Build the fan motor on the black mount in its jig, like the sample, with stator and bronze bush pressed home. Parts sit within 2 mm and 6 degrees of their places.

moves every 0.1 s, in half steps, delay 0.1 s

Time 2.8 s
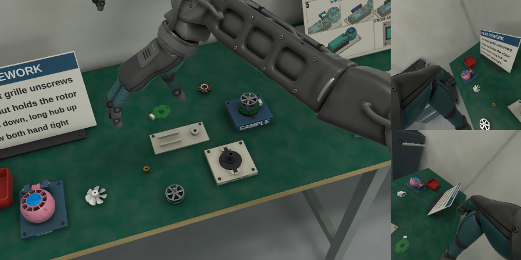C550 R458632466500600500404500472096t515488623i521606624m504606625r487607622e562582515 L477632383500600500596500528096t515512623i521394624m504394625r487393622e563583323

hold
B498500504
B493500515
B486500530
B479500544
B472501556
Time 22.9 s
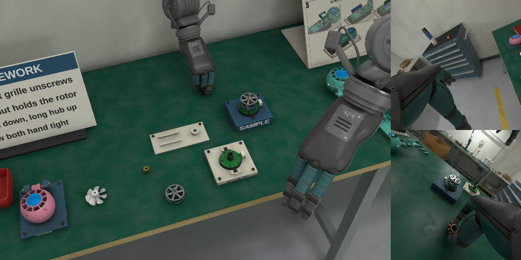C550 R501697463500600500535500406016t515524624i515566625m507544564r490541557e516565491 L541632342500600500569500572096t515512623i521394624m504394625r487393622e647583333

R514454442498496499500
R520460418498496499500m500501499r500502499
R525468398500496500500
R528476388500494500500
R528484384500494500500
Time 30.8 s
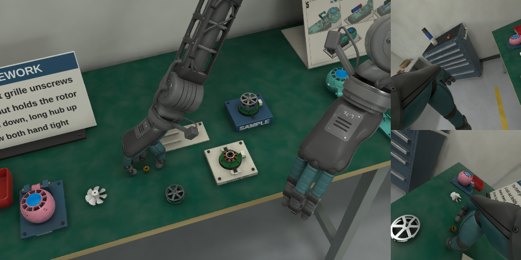C550 R465700397500600500404500472028t515517624i515576625m506544574r490540566e530583445 L541632342500600500569500572096t515512623i521394624m504394625r487393622e646583333

hold
hold
Rt500505500i500495500
hold
Rt500505500i500495500
Rt500504500i500495500
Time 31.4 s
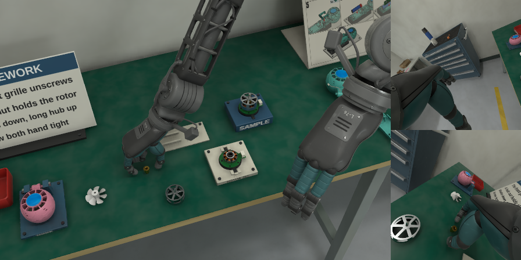C550 R465700397500600500404500472022t515521625i515573625m506544574r490540566e530583445 L541632342500600500569500572096t515512623i521394624m504394625r487393622e646583333

Rt500504500i500495500
Rt500504500i500494500
Rt500505500i500494500
Rt499505500i500494500
Rt500505500i501494500
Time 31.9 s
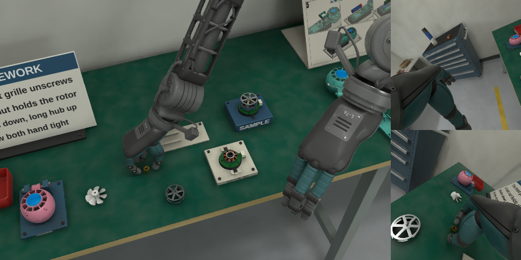C550 R465700397500600500404500472012t515527625i515565626m506544574r490540566e530583445 L541632342500600500569500572096t515512623i521394624m504394625r487393622e647583333

Rt500505500i501494500
Rt500505500i501494500
Rt500505500i500494500
Rt500501500i500498500
Rt501505499i501494498r500500499
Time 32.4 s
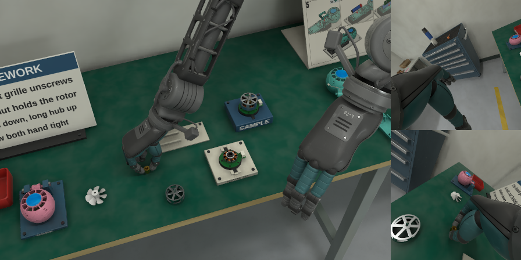C550 R465700397500600500404500472003t515533625i516558627m506544574r490540566e530583445 L541632342500600500569500572096t515512623i521394624m504394625r487393622e647583333

Rt501509497i502490496m500500497r500500497
Rt501511496i502490496
Rt501512496i502489496m500500497r500500497
Rm500500497r500500497
Rt501511497m500500497
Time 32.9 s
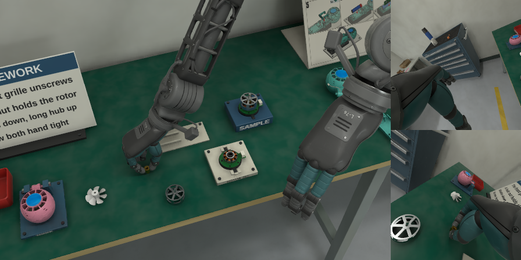C550 R465700397500600500404500472002t515534624i517557626m506544571r490540562e530583445 L541632342500600500569500572096t515512623i521394624m504394625r487393622e647583333

Rm500500497r500500497
hold
R500498500t502511497m500500497r500501497
R500486500
R504470500499498502500
